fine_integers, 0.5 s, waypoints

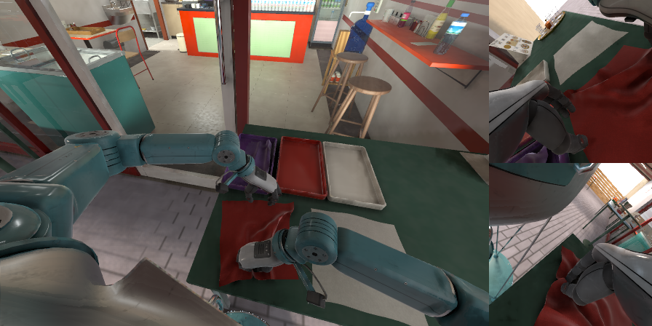R 265 75 15, 0 0 -100, -36 93 0, 0, tips 15 44 122, 17 58 125, 5 55 124. L 438 138 46, -2 4 -100, -41 91 4, 45, tips 15 -17 124, 21 -77 125, 4 -77 125. Base. Head 28 46. Camera 142 38 535, 61 33 -72, 47 -88 0
26478,7487,1462,-5756,30857,-71,0,1544,4365,12175,1656,5821,12452,468,5518,12439,43772,13806,4598,6520,-30638,-682,4458,1464,-1727,12419,2105,-7675,12518,408,-7694,12496,0,0,0,4892,8043

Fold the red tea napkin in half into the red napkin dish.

26516,7499,1347,-5748,30852,-76,0,1916,6645,11061,1958,3809,11561,501,4634,11987,42819,15966,4317,6524,-30720,-39,5318,1555,-1258,12417,2102,-8097,12501,411,-8115,12493,4,-12,0,4896,8043
